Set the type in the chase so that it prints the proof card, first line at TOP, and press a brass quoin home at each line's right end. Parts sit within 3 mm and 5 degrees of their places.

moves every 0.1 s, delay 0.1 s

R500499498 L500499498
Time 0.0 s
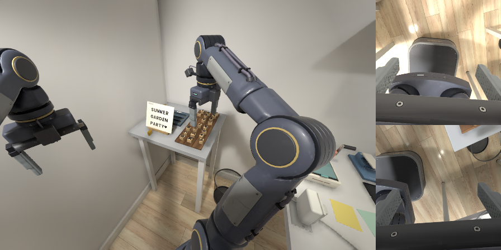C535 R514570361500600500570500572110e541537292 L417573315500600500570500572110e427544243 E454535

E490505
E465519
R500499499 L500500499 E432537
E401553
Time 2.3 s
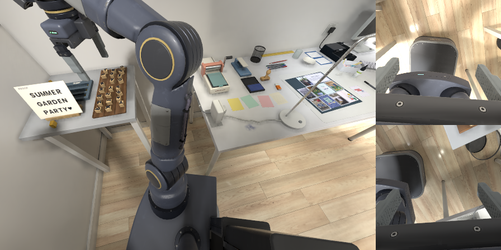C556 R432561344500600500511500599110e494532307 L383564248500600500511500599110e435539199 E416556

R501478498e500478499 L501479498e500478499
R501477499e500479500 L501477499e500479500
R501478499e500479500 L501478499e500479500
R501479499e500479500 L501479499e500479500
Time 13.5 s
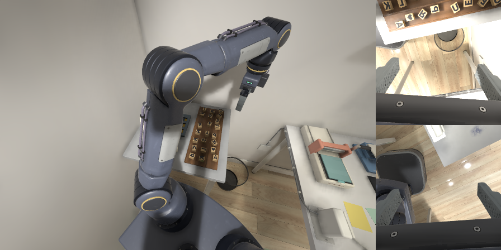C552 R632566236500600500581500442110e568534199 L555595355500600499550501587110e492538308 E536552

L494507508501488500500
L495506506501489500500
L495505505500490500500
L496504505500491500500
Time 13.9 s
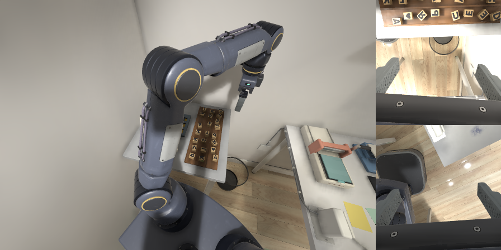C552 R632566236500600500581500442110e568534199 L553598358500600500534500594110e492538308 E536552

L497503505500493499500
L498501502500496499500
hold
hold
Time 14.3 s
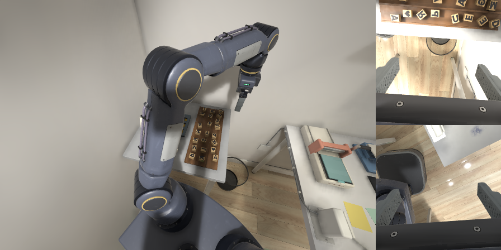C552 R632566236500600500581500442110e568534199 L552599360500600500525500597110e492538309 E536552

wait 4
L498499499
hold
hold
hold
L495504502500499500496
L491510504500498500491
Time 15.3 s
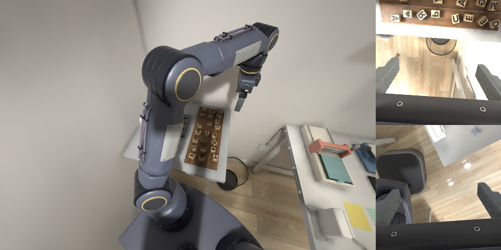C552 R632566236500600500581500442110e568534199 L551600360500600500525500597110e492538309 E536552

L488514505500497500500
L486515506500497500484
L484518507500497500500
L483520508500496500493
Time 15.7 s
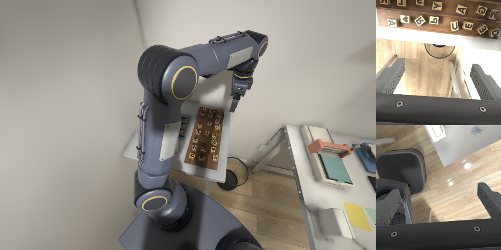C552 R632566236500600500581500442110e568534199 L547605362500600500522500598094e490538309 E536552

L483522509500496500500
L482523510500496500491
L481524510500495500500
L480525510501495500492
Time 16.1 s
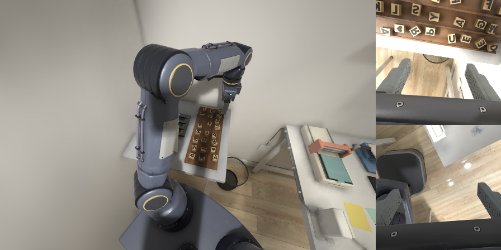C552 R632566236500600500581500442110e568534199 L540615366500600499516501599078e488538310 E536552

L479526510501495500500
L478526510500495500491
L478526510500495499500
L479525509500495499493
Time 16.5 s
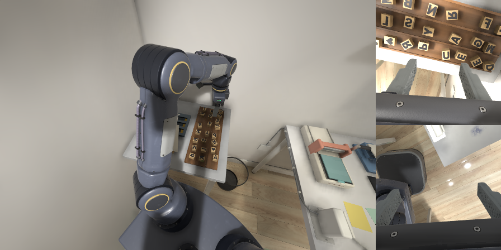C552 R632566236500600500581500442110e568534199 L530628371500600500507500600061e486539314 E536552

L479525509500495500500
L480523510500496500493
L480524510500496500500
L482523509500496500495
